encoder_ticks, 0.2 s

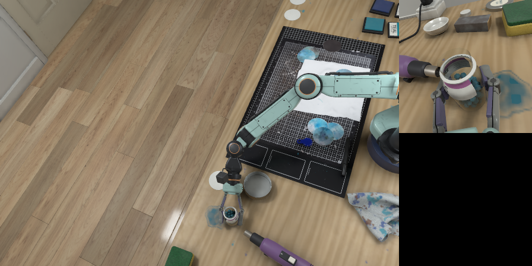R joints -47 97 51 58 -22 41 90, -9 547 32, -82 45 -36, 48 88 0, 42. Camera -234 558 956, 49 -2 -87, -34 -92 -17
1514,3146,2627,2705,1802,2518,3076,42

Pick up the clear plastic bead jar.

1524,3097,2614,2745,1804,2512,3059,32
